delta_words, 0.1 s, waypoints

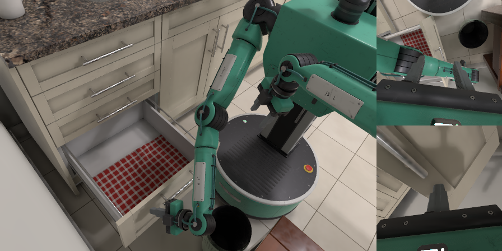R -29 938 360, -79 49 37, 8 68 -73, 0. L 287 572 538, -15 99 9, 29 13 -95, 55. Camera 1353, 8 76 64, 99 -11 0

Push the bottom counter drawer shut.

R away 1 tipaway 0 L left 1 away 1 tipaway 0
